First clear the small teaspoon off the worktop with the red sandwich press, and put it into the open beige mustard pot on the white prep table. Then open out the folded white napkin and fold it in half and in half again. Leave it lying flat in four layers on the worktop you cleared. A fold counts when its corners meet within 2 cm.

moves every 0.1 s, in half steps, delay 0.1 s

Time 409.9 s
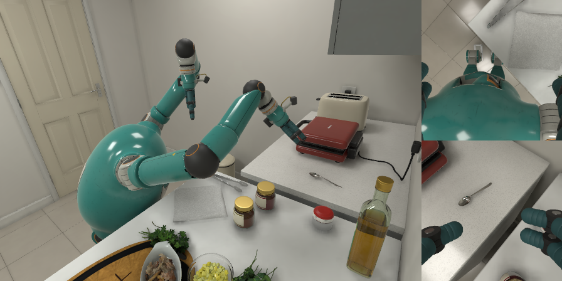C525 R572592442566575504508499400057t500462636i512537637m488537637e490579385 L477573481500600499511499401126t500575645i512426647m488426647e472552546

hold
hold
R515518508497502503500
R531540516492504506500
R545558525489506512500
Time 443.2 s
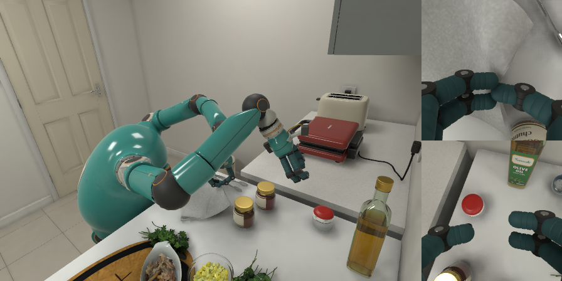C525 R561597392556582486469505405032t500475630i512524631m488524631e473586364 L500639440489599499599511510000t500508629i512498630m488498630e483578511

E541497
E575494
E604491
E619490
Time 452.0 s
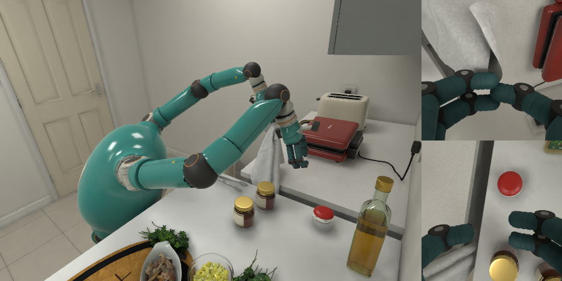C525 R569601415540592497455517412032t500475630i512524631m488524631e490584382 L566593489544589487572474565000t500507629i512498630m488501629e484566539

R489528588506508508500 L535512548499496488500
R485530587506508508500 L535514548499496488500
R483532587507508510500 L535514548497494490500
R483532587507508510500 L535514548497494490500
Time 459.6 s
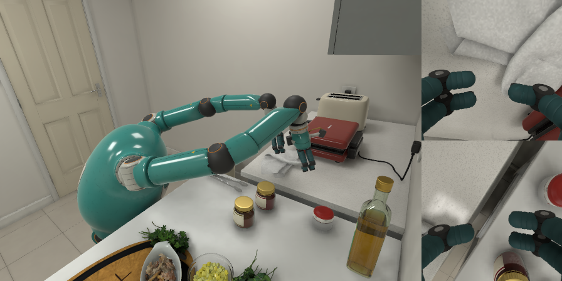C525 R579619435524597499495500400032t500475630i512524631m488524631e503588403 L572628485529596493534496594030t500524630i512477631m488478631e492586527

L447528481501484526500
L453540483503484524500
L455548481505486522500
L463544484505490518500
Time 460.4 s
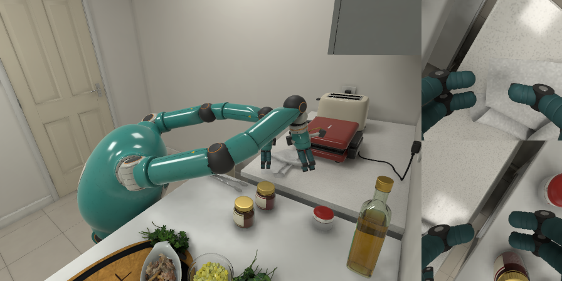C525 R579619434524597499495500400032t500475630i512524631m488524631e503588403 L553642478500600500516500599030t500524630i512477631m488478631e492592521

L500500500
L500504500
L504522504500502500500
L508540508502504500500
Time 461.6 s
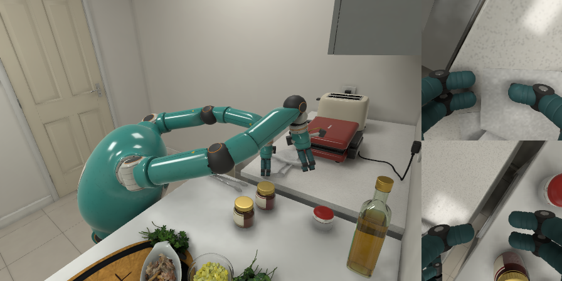C525 R579618435524597499495500400032t500475630i512524631m488524631e503588403 L554652480500600501517499598030t500524630i512477631m488478631e493595523

L500508500
L500510500
L500510500
L500510500
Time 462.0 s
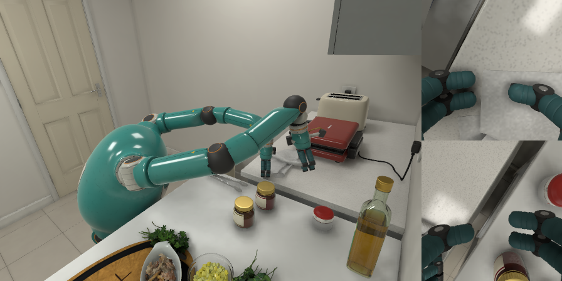C525 R579619435524597499495500400032t500475630i512524631m488524631e503588403 L554654479500600501517499598030t500524630i512477631m488478631e494596524

L500500500m500499500
hold
hold
hold
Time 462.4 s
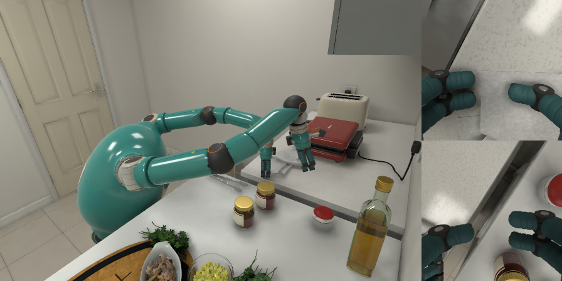C525 R579619435524597499495500400032t500475630i512524631m488524631e503589403 L554654479500600501517499598030t500524629i512477630m488477630e494596524

L500500500
hold
Lt500495500i500505500m500505500
hold
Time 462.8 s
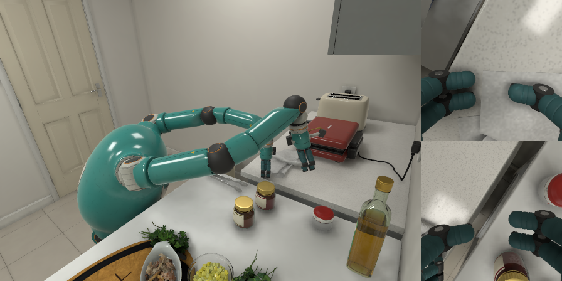C525 R579619435524597499495500400032t500475630i512524631m488524631e503588403 L554654479500600501517499598030t500524629i512477631m488477630e494596523

Lt500495500i500505500m500505500
Lt500497500i500505500m500505500
Lt500498500i500505500m500505500
L500502500t500498500i500505500m500505500
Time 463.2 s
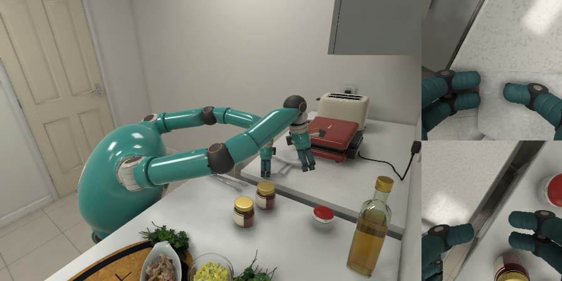C525 R579619435524597499495500400032t500475630i512524631m488524631e503588403 L554654479500600501517499598020t500519629i512482631m488482630e494596523

Lt500497500i500505500m500505500
L500504500t500496500i500505500m500505500
Lt500496500i500505500m500505500
Lt500496500i500505500m500505500
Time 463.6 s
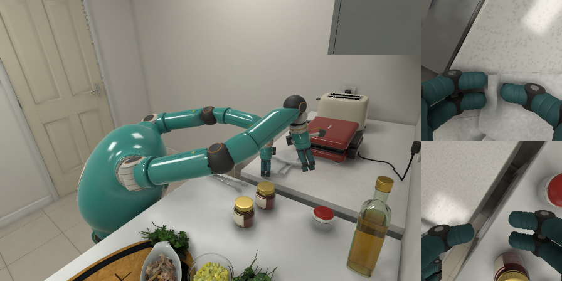C525 R579618435524597499495500400032t500475630i512524631m488524631e503588403 L554654479500600501517499598011t500516629i512488630m488488630e494596523

Lt500496500i500505500m500505500
L500504502t500496500i500505500m500505500
Lt500496500i500505500m500505500
Lt500496500i500505500m500505500
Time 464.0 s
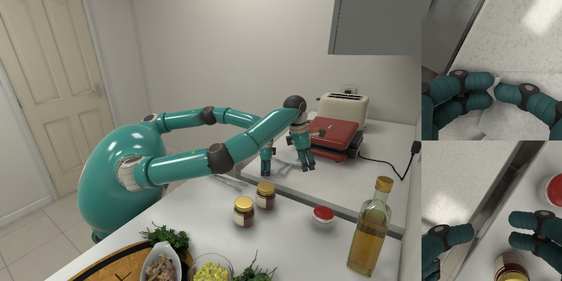C525 R579619434524597499495500400032t500475630i512524631m488524631e503588403 L554654479500600501517499598000t500511629i512494630m488494630e494596524

Lt500496500i500505500m500504500
Lt500499500m500504500
Lt500498499i500502499m500502499
Lt500494497i500504497m500505497
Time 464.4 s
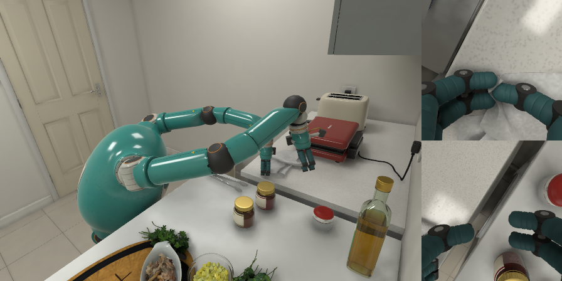C525 R579618434524597499495500400032t500475630i512524631m488524631e503588403 L554654480500600501517499598000t500509630i512497631m488497631e494596524

Lt500492495i500506496m500506496
hold
hold
hold
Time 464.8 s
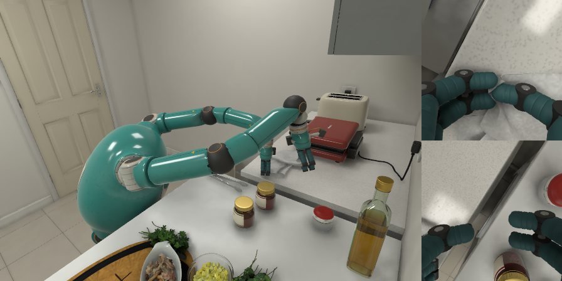C525 R579619434524597499495500400032t500475630i512524631m488524631e503589403 L554654480500600501517499598000t500509629i512497630m488497630e494596524

hold
hold
hold
L502486502
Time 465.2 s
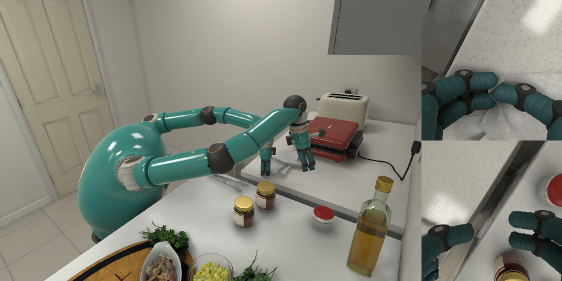C525 R579618434524597499495500400032t500475630i512524631m488524631e503588403 L554654480500600501517499598000t500509629i512497630m488497630e494596524

L502474506
L502466506
L502470506
L500480502
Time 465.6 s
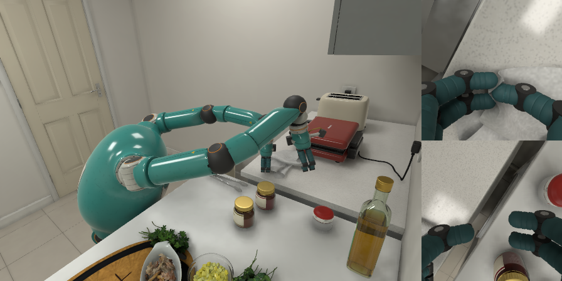C525 R579619435524597499495500400032t500475630i512524631m488524631e503588403 L554649481500600501517499598000t500509629i512497630m488497630e493594524

hold
L500500500
hold
R498502504t500501500i500499500 L498498502
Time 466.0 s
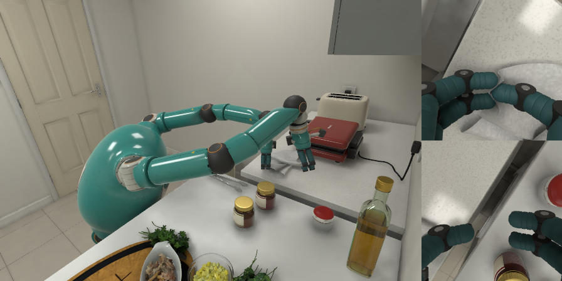C525 R579619435524597499495500400032t500475630i512524631m488524631e503588403 L554647481500600501517499598000t500509629i512497630m488497630e493593523

R493508522500500506500t500503499i500498499m500498499 L492488508500506500500
R485516545501500510500t500503500i500498500m500498500 L481476515498512500500
R478522569501500514500t500502499i500498499m500498499 L470468526498516500500
R474528577501500518500t500503499i500497499m500497499 L464464530498520500500
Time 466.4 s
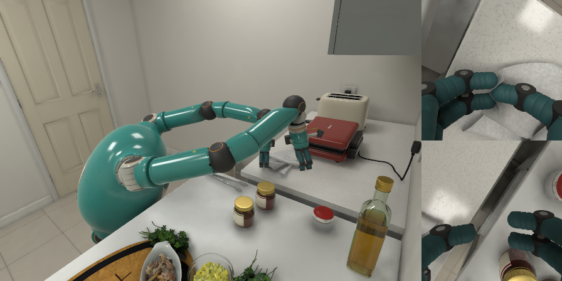C525 R578620439520598499495500400029t500477629i512522631m488523630e504589406 L552644483500600500522500598000t500509629i512497630m488497630e493590529

R476534571501500516500t500499500i500499500m500500501 L464468528500520502500
R479538559499500512500t500501500i500499500m500499500 L468476526500518502500
R481542551499500510500t500499501i500501501m500500501 L471486524500516502500
R481544549502500508500 L470490526500518500500
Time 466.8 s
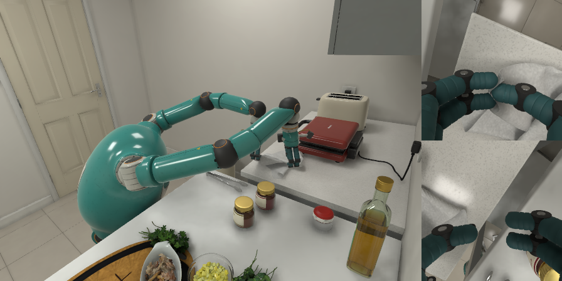C525 R572627455509600499495500400026t500478629i512521630m488521631e506592416 L544637489500600500536500593000t500509629i512497630m488497630e492582542

R483544545502500508500i500501500 L470492526500518500500
R484544543502500508500 L470492526500516502500
R484542539502500508500 L475494525500516502500
R486534533502500506500 L479496519500512500500
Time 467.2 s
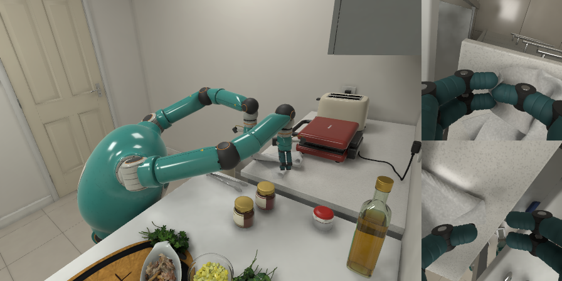C525 R568637465503600500495500400026t500478629i512521631m488521631e508597421 L538636495501600500548500588000t500509629i512497630m488497630e490579552

R493518518 L487498511500506500500
L496498504
R500500500500500500500
hold
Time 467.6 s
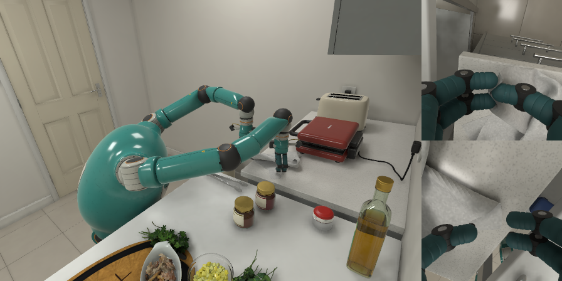C525 R566642469500600500495500400027t500478630i512522630m488521631e509599423 L535635497501600499553500585000t500509629i512497630m488497630e489578556

hold
hold
hold
hold
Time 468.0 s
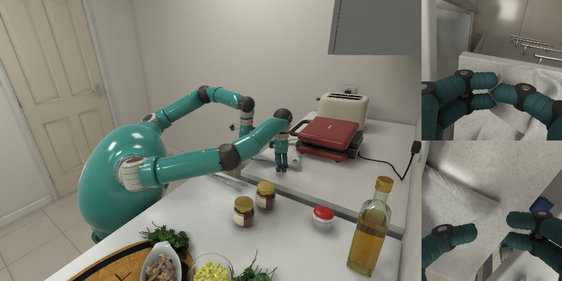C525 R566642469500600500495500400027t500478630i512522630m488521631e509599423 L535635497500600500553500585000t500509629i512497630m488497630e489578556

hold
hold
hold
hold
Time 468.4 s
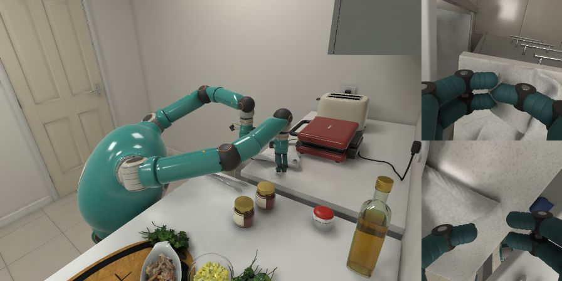C525 R566642469500600500495500400027t500478630i512522630m488521631e509599423 L535635497500600500553500585000t500509629i512497630m488497630e489578556

hold
hold
hold
hold
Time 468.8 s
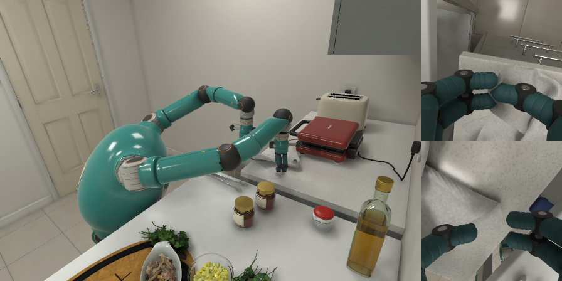C525 R566642469500600500495500400027t500478630i512522630m488521631e509599423 L535635497500600500553500585000t500509629i512497630m488497630e489578556

R484518497
R472538494
R476546493
R488542497
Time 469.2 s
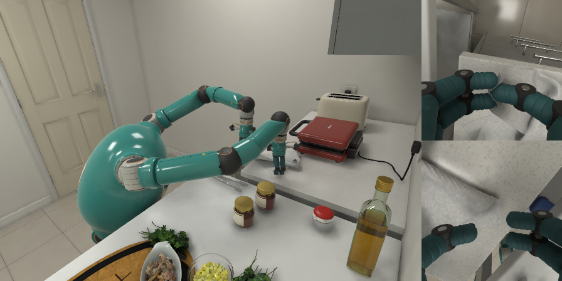C525 R563646469500600500495500400027t500478630i512522630m488521631e509601418 L535635497500600500553500585000t500509629i512497630m488497630e489578556

R496528500
hold
hold
hold
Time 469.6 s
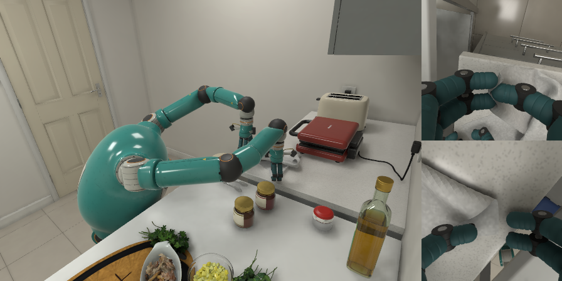C525 R561652468500600500495500400027t500478630i512522630m488521631e509605415 L535635497500600500553500585000t500509629i512497630m488497630e489578556

hold
R500504500
R500508500
R500510500
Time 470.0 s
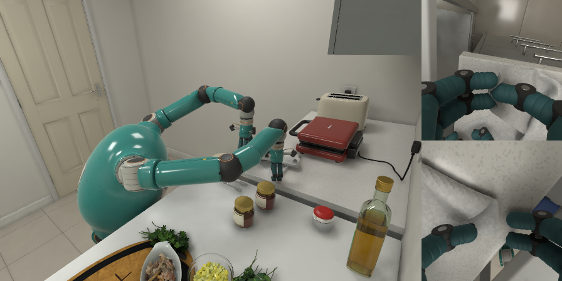C525 R561652468500600500495500400027t500478630i512522630m488521631e509605415 L535635497500600500553500585000t500509629i512497630m488497630e489578556

R500510500
R500510500
R500510500
R500510500
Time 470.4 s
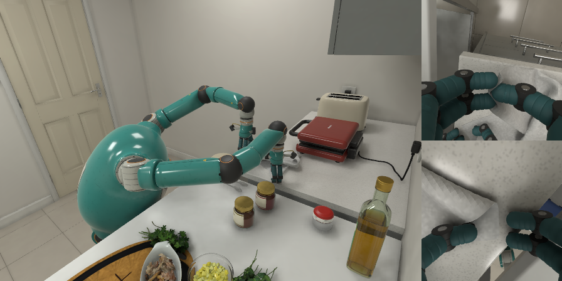C525 R561655468500600500495500400027t500478630i512522630m488521631e509606415 L535635497500600500553500585000t500509629i512497630m488497630e489578556

R500500500m500501500
hold
hold
hold
